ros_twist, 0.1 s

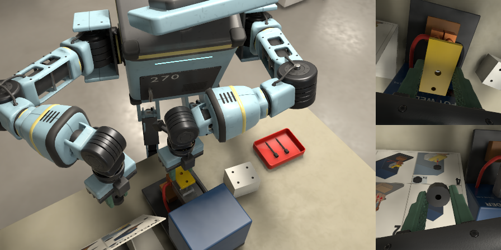R 513 -240 252, 0 -1 -100, -58 81 -1, 33. L 435 -64 186, 0 0 -100, -34 94 0, 43. Base. Camera 966 -173 1091, -60 14 -79, 21 98 2

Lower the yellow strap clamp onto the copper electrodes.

right_twist: {linear: {x: 0.000, y: 0.000, z: 0.000}, angular: {x: 0.00, y: 0.00, z: 0.00}}
right_gripper: {position: 0.024}
left_twist: {linear: {x: 0.000, y: 0.000, z: -0.023}, angular: {x: 0.00, y: 0.00, z: 0.00}}
left_gripper: {position: 0.035}
cmd_vel: {linear: {x: 0.000, y: 0.000}, angular: {z: 0.00}}
